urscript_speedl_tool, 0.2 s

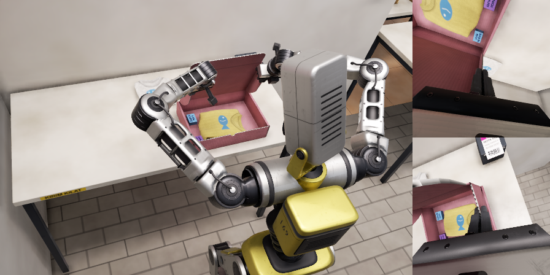R 319 960 1117, -14 87 47, 97 3 24, 2. L 34 960 1015, -18 87 46, -91 3 -42, 2. Base. Camera 1196, 7 77 64, 100 -9 0

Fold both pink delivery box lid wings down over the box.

speedl(in_tool([0.000, 0.000, 0.000, 0.00, 0.00, 0.00]), a=5) # right
rq_move(255) # right
speedl(in_tool([-0.002, 0.000, -0.004, 0.00, 0.00, 0.00]), a=5) # left
rq_move(255) # left
set_base([0.000, 0.000, 0.00])
